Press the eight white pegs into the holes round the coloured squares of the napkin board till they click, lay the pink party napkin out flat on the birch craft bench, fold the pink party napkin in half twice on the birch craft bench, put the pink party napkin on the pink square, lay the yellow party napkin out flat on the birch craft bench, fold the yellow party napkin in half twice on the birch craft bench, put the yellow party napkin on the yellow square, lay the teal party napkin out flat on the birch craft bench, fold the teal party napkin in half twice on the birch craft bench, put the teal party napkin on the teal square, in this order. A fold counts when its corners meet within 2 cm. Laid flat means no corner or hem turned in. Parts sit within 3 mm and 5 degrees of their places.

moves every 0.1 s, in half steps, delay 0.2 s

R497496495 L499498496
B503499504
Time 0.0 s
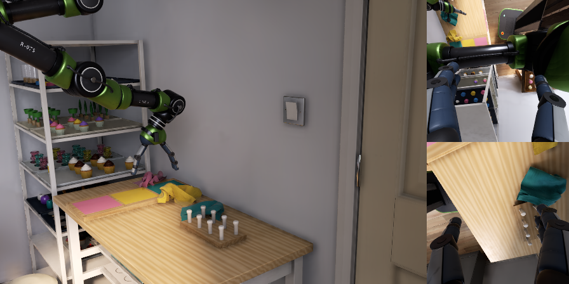C512 R447598606500600500592500539126t500425646i512574647m488574647e406517552 L339432618500600500408500461126t500575645i512426647m488426647e388452644

B512496513
B523493524
B532491535
B538490542
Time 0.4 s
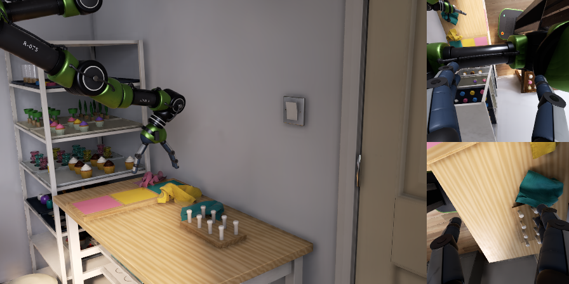C512 R448597610500600500591500542126t500425646i512574647m488574647e409516554 L339432618500600500409500458126t500575645i512426647m488426647e388452646

B541489545
B541489545
R493496496 B537490541
B529492532
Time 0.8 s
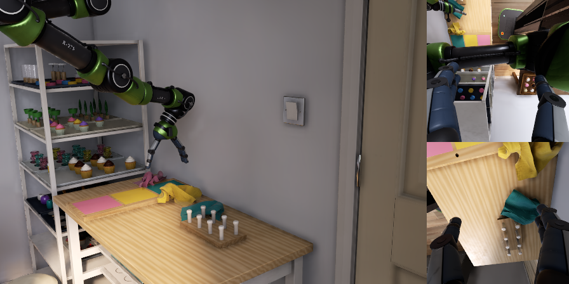C512 R456598630500600500585501553126t500425646i512574647m488574647e422515569 L349432625500600499415499447126t500575645i512426647m488426647e391453657

L485498491 B519494521
B508497510
hold
hold
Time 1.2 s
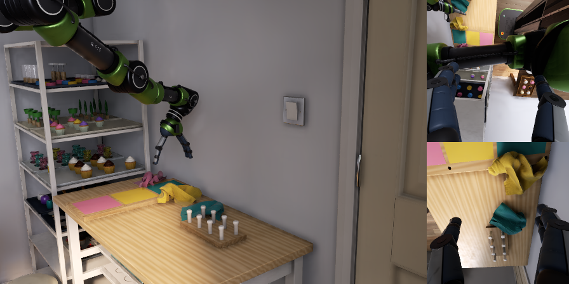C512 R459598644500600500580501560126t500425646i512574647m488574647e431517581 L352432629500600499420500440126t500575645i512426647m488426647e391451666

hold
hold
hold
hold
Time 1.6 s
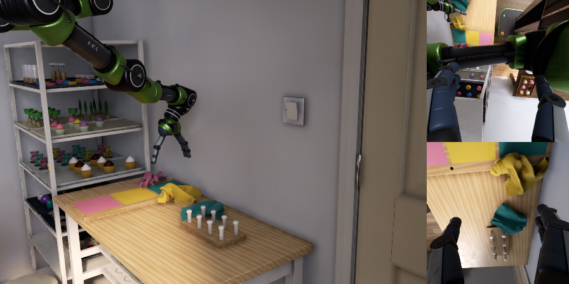C512 R457598643500600500580500560126t500425646i512574647m488574647e432517581 L350432628500600500420500440126t500575645i512426647m488426647e391452666

hold
hold
hold
hold
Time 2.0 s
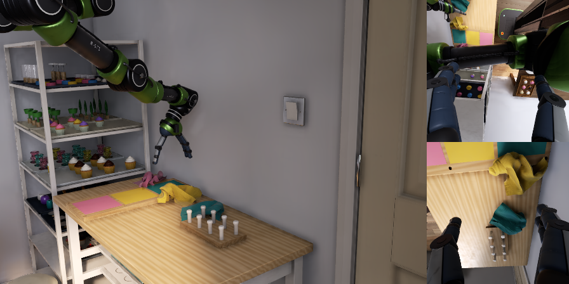C512 R459598644500600500580500560126t500425646i512574647m488574647e432516582 L351432629500600500420500440126t500575645i512426647m488426647e392452666

hold
hold
R498498498502508500500
R496498499504518501500
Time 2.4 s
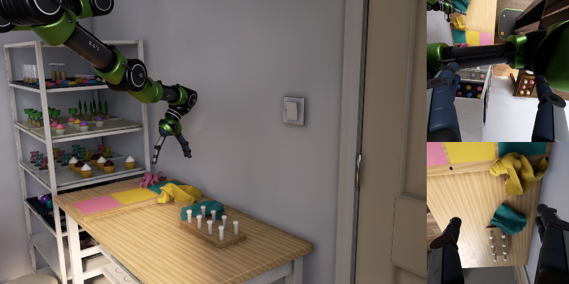C512 R458598643500600500580500560126t500425646i512574647m488574647e432516582 L351432628500600500420500440126t500575645i512426647m488426647e391452666

R494498501504528501500
R493498503506536499500
R493496505508540500500
R493498505508544500500
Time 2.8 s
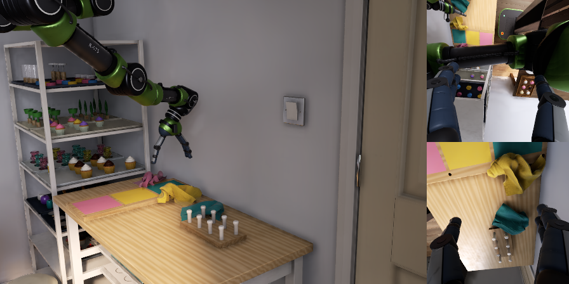C512 R458598644500600501586500551126t500425646i512574647m488574647e432519580 L351432629500600500420500440126t500575645i512426647m488426647e391452666

R495498505508544502500
R495500505508544502500
R495500505508542502500
R495500505508542500500
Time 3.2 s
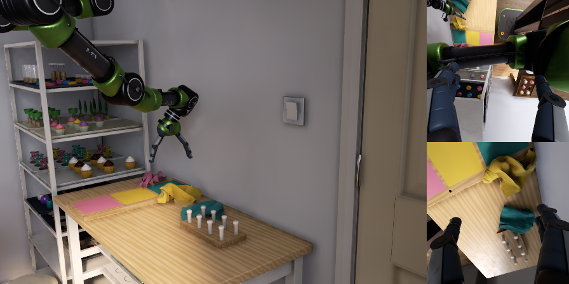C512 R457598646501600505596498528126t500425646i512574647m488574647e430526575 L351432629500600500420500440126t500575645i512426647m488426647e391452666

R495500505508544500500
R495500505508544500500
R495500507508544500500
R495500507508542502500
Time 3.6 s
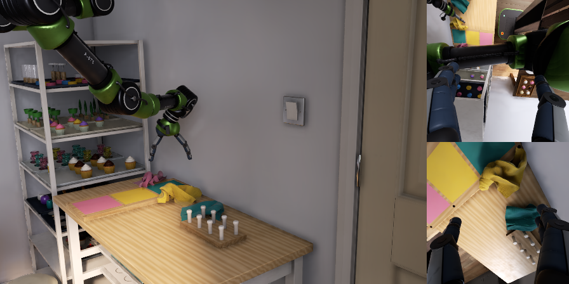C512 R456598648503600509600497503126t500425646i512574647m488574647e428532570 L351432629500600500420500440126t500575645i512426647m488426647e391452666

R495498507508542502500
R495500507508542502500
R495500507506544499500
R495500507508544500500
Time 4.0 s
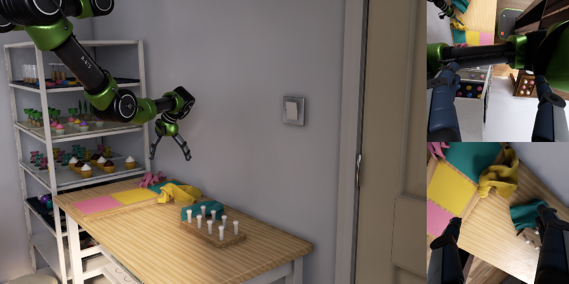C512 R456598649505599512598498478126t500425646i512574647m488574647e426537565 L351432629500600500420500440126t500575645i512426647m488426647e391452666

R493500507508544500500
R495498507508542500500
R495500507508542500500
R495498507508542500500
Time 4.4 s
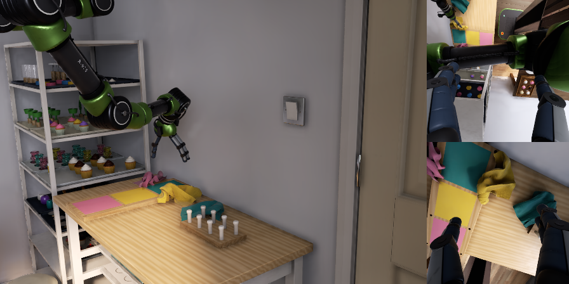C512 R455599651508599514589499454126t500425646i512574647m488574647e422542561 L351432629500600500420500440126t500575645i512426647m488426647e391452666

R493500507508542500500
R494500509508544500500
R495502507508544500500
R495502507508544500500
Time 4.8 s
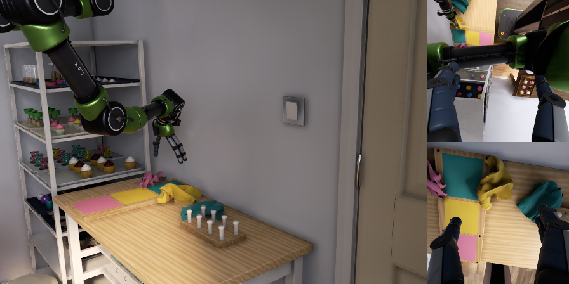C512 R454599653512598516575501434126t500425646i512574647m488574647e419545557 L351432629500600500420500440126t500575645i512426647m488426647e391452666

R495502507508542500500
R494498509508542500500
R494500509506542499500
R494498509506542499500
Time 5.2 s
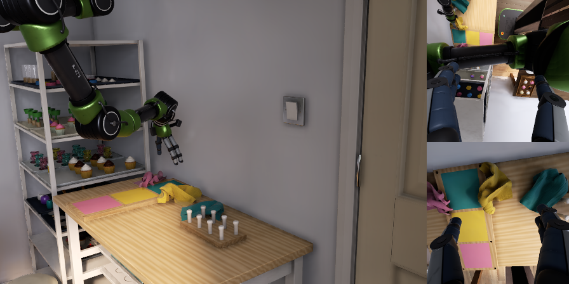C512 R454600654516597516556505417126t500425646i512574647m488574647e415548554 L351432629500600500420500440126t500575645i512426647m488426647e391452666

R495498507506536499500
R495498503506528499500
R496498501504518499500
hold
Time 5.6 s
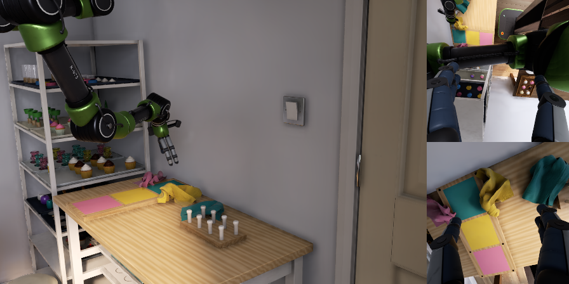C512 R453600656520597515535508407126t500425646i512574647m488574647e412550552 L351432629500600500420500440126t500575645i512426647m488426647e392452666

hold
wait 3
R501498496
R501498494
R500498492
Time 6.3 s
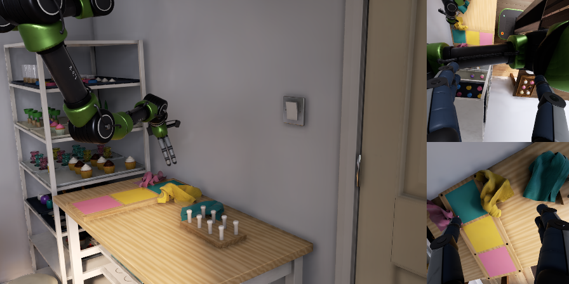C512 R453599657521597515530509405126t500425646i512574647m488574647e411550552 L351432629500600500420500440126t500575645i512426647m488426647e392452666

R499498494
hold
hold
hold
L499502496
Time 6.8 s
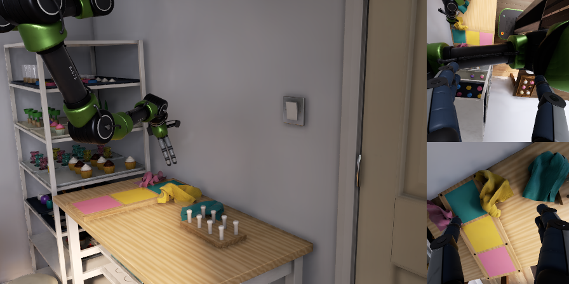C512 R453599656521597515530509405126t500425646i512574647m488574647e411550551 L351432629500600500420500440126t500575645i512426647m488426647e391452666

Re504504503 L499506496e502510500
Re503512505 L499512496e502516500
Re503518505 L499518496e500522498
R500496498e503524505 L499524496e502528498
Re503528505 L499528496e502534498
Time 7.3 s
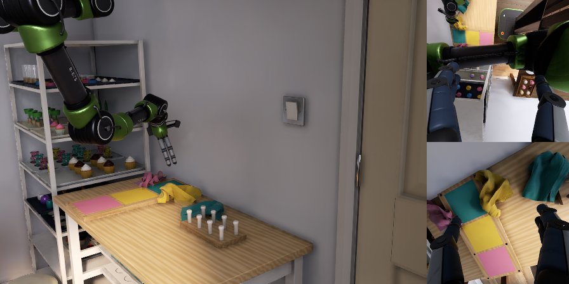C512 R453600656521597515530509405126t500425646i512574647m488574647e411551551 L351433629500600500420500440126t500575645i512426647m488426647e392453666

Re505532507 L499534496e502538498
R498496498e505536507 L499538496e502544500
Re504540509 L499544496e502548500
R498496498e506544509 L499548496e502552500
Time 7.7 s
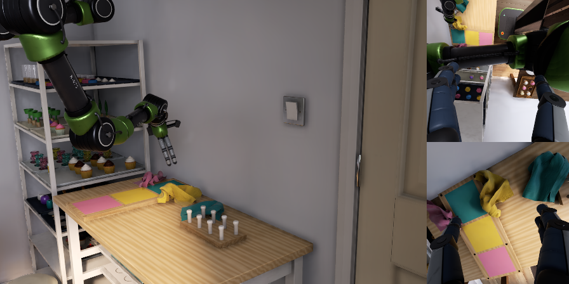C512 R453599656521596516530509405126t500425646i512574647m488574647e411556552 L351438629500600500420500440126t500575645i512426647m488426647e392458666

Re506546511 L499550496e502556498
Re507546514 L499552496e502558498
Re507546514 L499554496e502560498
Re507546514 L499556496e502560500
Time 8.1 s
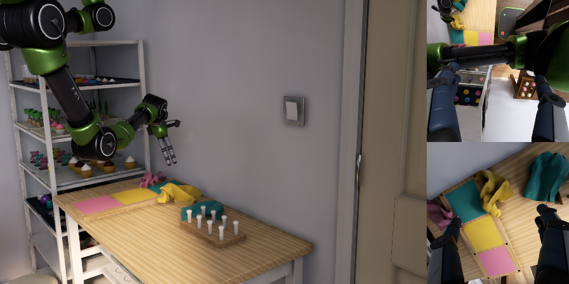C512 R453599656521596516530509405126t500425646i512574647m488574647e411563553 L351447629500600500420500440126t500575645i512426647m488426647e391466666

Re507544516 L499556496e502562500
Re509542516 L499556496e502560500
Re509542516 L499554496e502558500
Re509542516 L499552496e502558498
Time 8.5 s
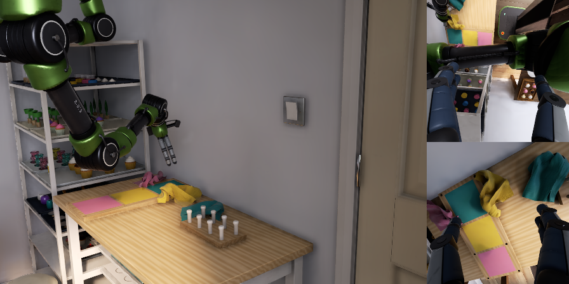C512 R453599656521596516530509405126t500425646i512574647m488574647e412571555 L351456629500600500420500440126t500575645i512426647m488426647e392476666

Re509542518 L499550496e502554498
Re511540518 L499546496e500552498
Re509536518 L499542496e500546498
R501500496e509530516 L499536496e500542498
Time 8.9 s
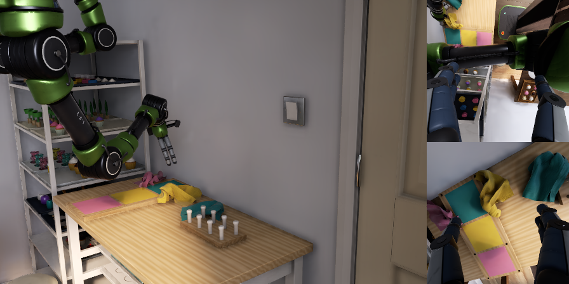C512 R453599656521597516530509405126t500425646i512574647m488574647e413579557 L351465629500600500420500440126t500575645i512426647m488426647e392485666

Re507524514 L499532496e502536498
Re506520511 L499526496e502532498
R498500498 L499522496
Re505510507 L499514496e502520500
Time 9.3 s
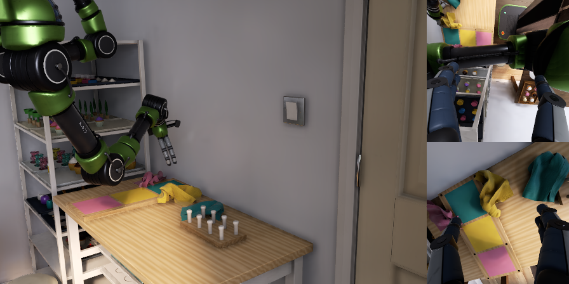C512 R453599656521597515530509405126t500425646i512574647m488574647e414585559 L351472629500600500420500440126t500575645i512426647m488426647e391491666

L499508496
hold
hold
hold
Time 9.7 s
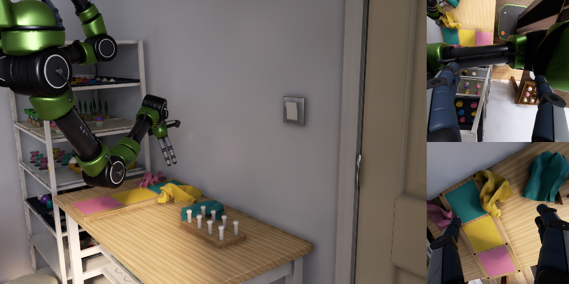C512 R453599656521597515530509405126t500425646i512574647m488574647e415587560 L351474628500600500420500440126t500575645i512426647m488426647e391494666

R503514507498496502500t500506500i500494500m500494500
R505530517495492505500t500512500i500488500m500488500
R509548528492488509500
R509558536492486511500t500511499i500490499m500490499 L500500498
R510566543490484510500t500511500i500489500m500489500
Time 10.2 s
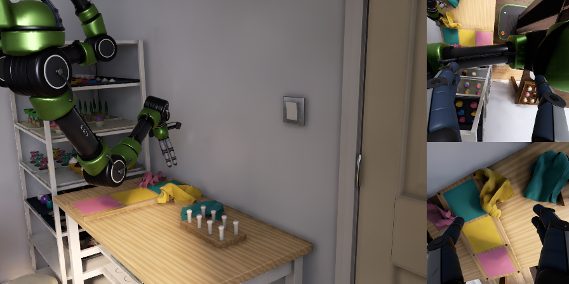C512 R453602658519597514532507406115t500433646i512565647m488565647e415586561 L351474628500600500420500440126t500575645i512426647m488426647e391494666

R511566547490484510500t500511500i500489500m500489500
R513568547489482512500t500512500i500488500m500488500
R513568545489484512500t500511500i500489500m500489500
R511560537492486511500t500508500i500494500m500494500
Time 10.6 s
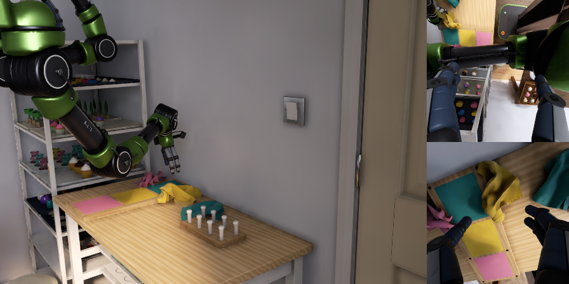C512 R455614666512599509540503408090t500446646i512553647m488553647e419581567 L351474629500600500420500440126t500575645i512426647m488426647e391495666

R507546526495490507500t500502500i500498500m500498500
R505526515497494504500t500508500i500494500m500494500
Rt500520497i500484498m500484498
Rt500505500i500496500m500496500
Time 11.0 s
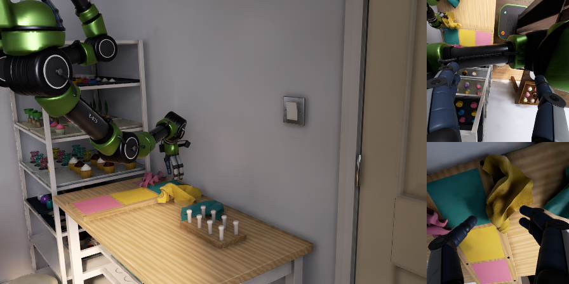C512 R456624672506600504547501412074t500455646i512545647m488545647e424572575 L351474629500600500420500440126t500575645i512426647m488426647e391495666

Rt500495500i500503500m500503500
hold
Rt500493500
hold
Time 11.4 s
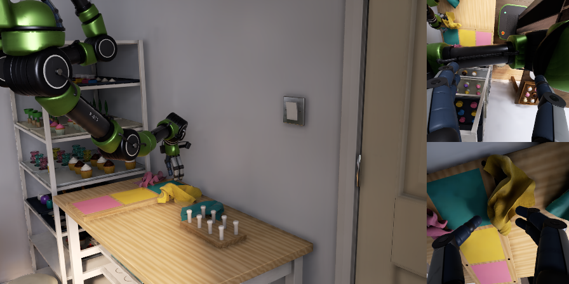C512 R457624673505600504548501412062t500461645i512540647m488540647e424570577 L351474629500600500420500440126t500575645i512426647m488426647e391494666

R499502496
R498506498
R498510498
R498512498
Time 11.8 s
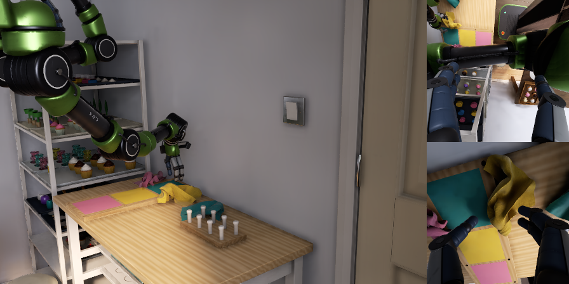C512 R457625673506600504548501412069t500456645i512543646m488543646e424570577 L351474629500600500420500440126t500575645i512426647m488426647e391495666

R498514498
R498514498
R498514498
R498512498
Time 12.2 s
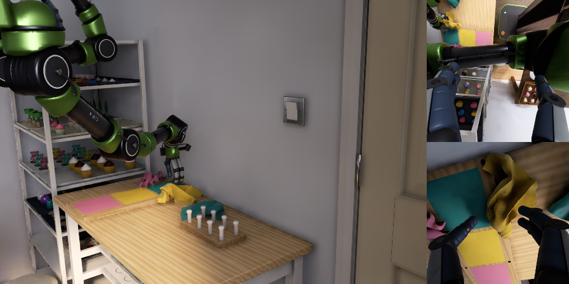C512 R457627673506600504548501412069t500456645i512543646m488543646e424570577 L351474629500600500420500440126t500575645i512426647m488426647e391495666

R498514498
R498514498
R498512498
R498512498
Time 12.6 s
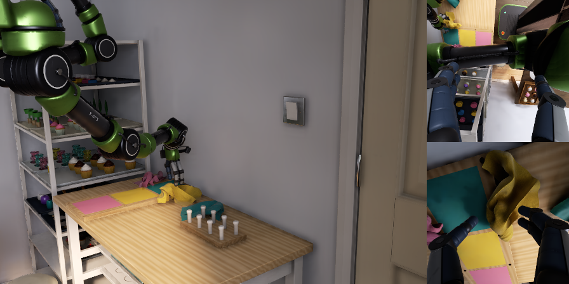C512 R456630673506600504548501412069t500456645i512543646m488543646e424569577 L351474629500600500420500440126t500575645i512426647m488426647e391495666

R499514496
R499514496
R499512496
R498512498500498500500
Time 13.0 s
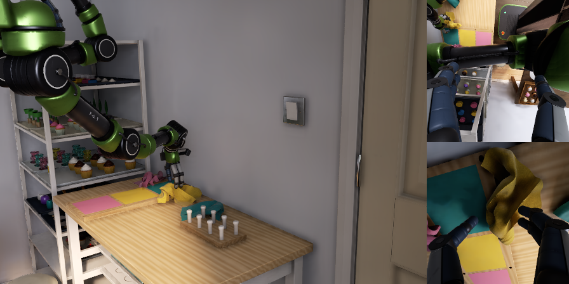C512 R456632673506600504548501412069t500456645i512543646m488543646e424569577 L351474629500600500420500440126t500575645i512426647m488426647e391495666

R498512498
R498512498
R498514498
R498514498
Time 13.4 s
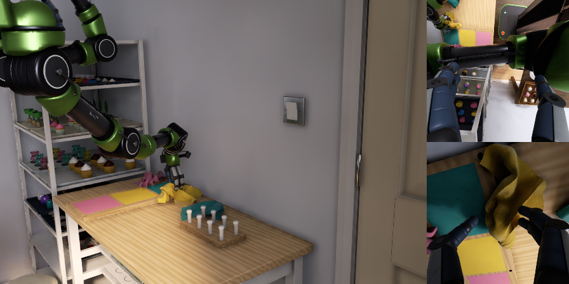C512 R456635673505600504548501412069t500456645i512543646m488543646e425569578 L351474629500600500420500440126t500575645i512426647m488426647e391495666

R498512498
R499512496
R499512496
R499512496
